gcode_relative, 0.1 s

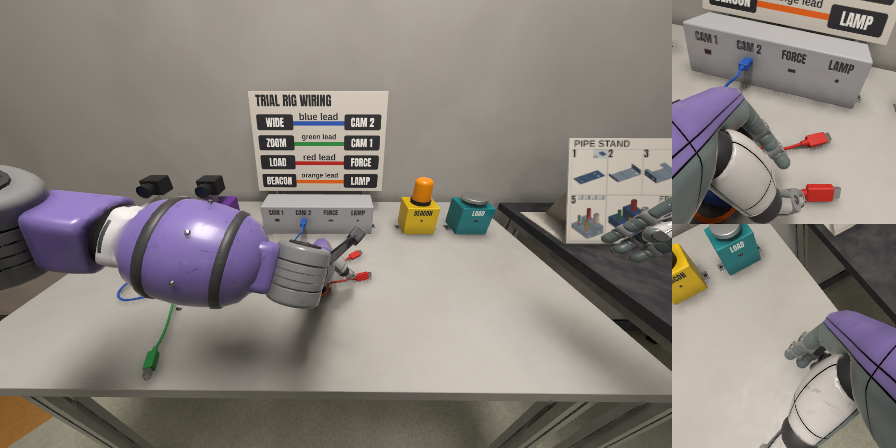R 419 -344 242, 5 66 -75, 61 -62 -50, 96, tips 15 -12 123, 21 106 124, 4 106 125, -13 107 122. L 564 -18 56, 32 -56 -77, -87 -50 0, 11, tips 15 -28 124, 15 -66 126, 7 -43 74, -10 -40 66. Base. Camera 203 1 391, 85 1 -52, 1 -100 0

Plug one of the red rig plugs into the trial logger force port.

T2 G91 G1 X0.8 Y1.1 Z-0.2 A0.0 B0.0 C-0.5 S11.7
T2 M100 (index) 0.1 0.9 0.0
